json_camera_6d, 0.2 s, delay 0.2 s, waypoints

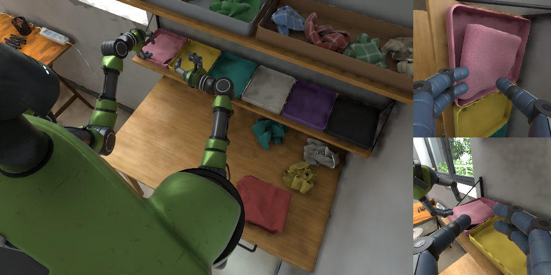R -85 -316 1070, -38 -75 55, 93 -32 20, 28, tips 0 -23 146, 12 22 146, -12 22 146. L -253 -403 1189, 27 -5 96, 41 -90 -16, 35, tips 0 27 145, 12 -25 147, -12 -25 146. Base. Camera 2017, 1 -50 -86
{"right": {"position": [-0.085, -0.316, 1.070], "rotation": [-0.028, -0.580, -0.814, 0.925, -0.324, 0.199], "gripper": 0.028, "thumb": [0.000, -0.023, 0.146], "index": [0.012, 0.022, 0.146], "middle": [-0.012, 0.022, 0.146]}, "left": {"position": [-0.253, -0.403, 1.189], "rotation": [-0.872, -0.438, 0.218, 0.410, -0.897, -0.163], "gripper": 0.035, "thumb": [0.000, 0.027, 0.145], "index": [0.012, -0.025, 0.147], "middle": [-0.012, -0.025, 0.146]}, "base": [0.000, 0.000, 0.000]}

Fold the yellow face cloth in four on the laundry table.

{"right": {"position": [-0.085, -0.316, 1.070], "rotation": [-0.028, -0.580, -0.814, 0.925, -0.323, 0.199], "gripper": 0.029, "thumb": [0.000, -0.023, 0.146], "index": [0.012, 0.022, 0.147], "middle": [-0.012, 0.023, 0.146]}, "left": {"position": [-0.259, -0.402, 1.164], "rotation": [-0.873, -0.439, 0.214, 0.402, -0.894, -0.196], "gripper": 0.035, "thumb": [0.000, 0.027, 0.145], "index": [0.012, -0.025, 0.146], "middle": [-0.012, -0.026, 0.147]}, "base": [0.000, 0.000, 0.000]}
